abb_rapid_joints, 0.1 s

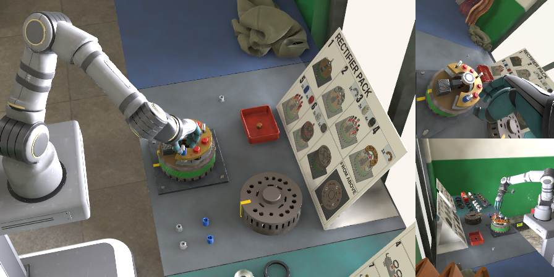R joints 125 -36 83 119 77 76 -102, 435 -71 148, 0 0 -100, 84 54 0, 20, tips 13 23 104, 20 56 105, 5 55 105. Torso joints 495. Base. Camera 315 -1001 1279, 12 64 -76, 98 -21 -2
MoveAbsJ [124.6,-36.4,82.7,118.6,76.8,75.7,-101.5], vmax, fine, tool0;
g_MoveTo 20.2;
Set_thumb [12.9,23.0,104.1];
Set_index [19.6,56.3,104.9];
Set_middle [4.8,55.4,104.5];
Set_torso [494.6];
Set_base [0.0,0.0,0.0];

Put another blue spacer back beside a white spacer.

MoveAbsJ [135.1,-36.6,88.0,115.8,77.8,75.0,-101.9], vmax, fine, tool0;
g_MoveTo 22.7;
Set_thumb [13.1,22.8,104.2];
Set_index [19.6,57.3,104.9];
Set_middle [5.8,57.4,104.5];
